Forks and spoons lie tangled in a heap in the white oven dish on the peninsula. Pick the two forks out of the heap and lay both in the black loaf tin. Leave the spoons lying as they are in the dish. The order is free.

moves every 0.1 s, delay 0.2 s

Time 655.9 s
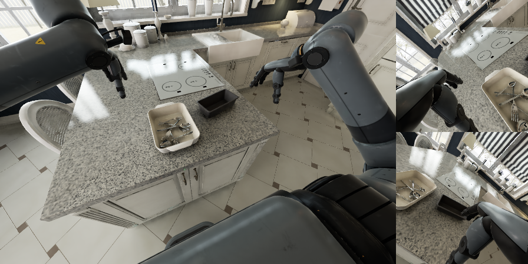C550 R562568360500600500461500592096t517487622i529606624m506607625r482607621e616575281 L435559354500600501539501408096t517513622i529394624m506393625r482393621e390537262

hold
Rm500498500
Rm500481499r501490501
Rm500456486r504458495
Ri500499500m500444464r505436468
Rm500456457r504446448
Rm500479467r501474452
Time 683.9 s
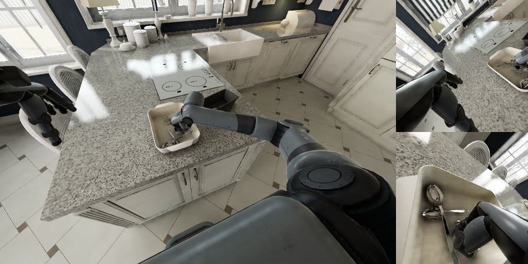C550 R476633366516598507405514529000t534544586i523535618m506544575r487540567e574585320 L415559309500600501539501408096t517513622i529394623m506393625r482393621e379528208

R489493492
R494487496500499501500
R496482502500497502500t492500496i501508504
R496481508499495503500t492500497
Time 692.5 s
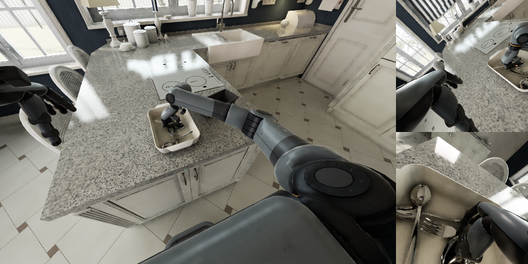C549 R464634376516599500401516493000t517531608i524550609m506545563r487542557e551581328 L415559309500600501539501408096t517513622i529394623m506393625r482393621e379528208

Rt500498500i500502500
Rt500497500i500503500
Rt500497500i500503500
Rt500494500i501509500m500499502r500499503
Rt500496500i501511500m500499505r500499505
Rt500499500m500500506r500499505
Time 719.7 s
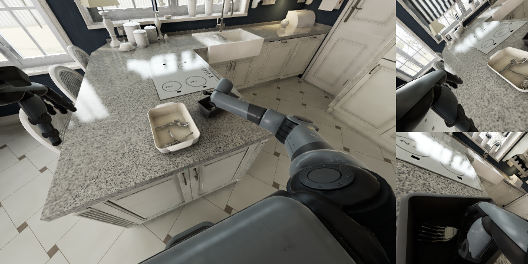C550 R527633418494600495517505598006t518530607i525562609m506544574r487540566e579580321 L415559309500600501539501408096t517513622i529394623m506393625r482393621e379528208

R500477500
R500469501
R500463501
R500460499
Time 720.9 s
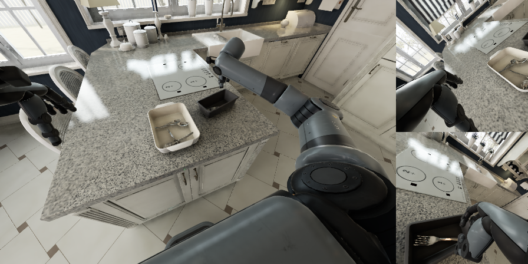C549 R530590413494600496517505598006t518530607i525562609m506544575r487540566e586564322 L415559309500600501539501408096t517513622i529394623m506393625r482393621e379528208

hold
R500500500
hold
hold
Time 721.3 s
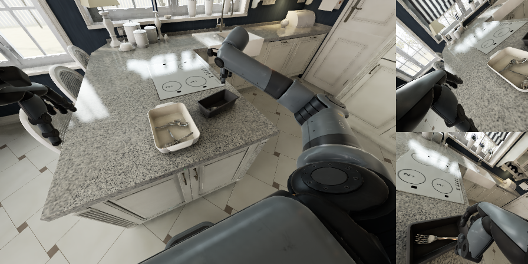C550 R531586412495600495517506598006t518530607i525562609m506544575r487540566e586563322 L415559309500600501539501408096t517513622i529394623m506393625r482393621e379528208

hold
hold
hold
hold
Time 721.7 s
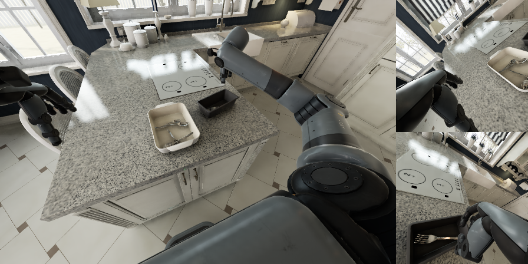C550 R530585411495600495517506598006t518530607i525562609m506544575r487540566e586563322 L415559309500600501539501408096t517513622i529394623m506393625r482393621e379528208

hold
hold
hold
hold
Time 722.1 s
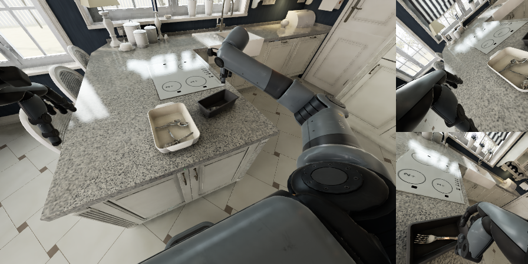C550 R531586411495600495517506598006t518530607i525562609m506544575r487540566e586563322 L415559309500600501539501408096t517513622i529394623m506393625r482393621e379528207

done
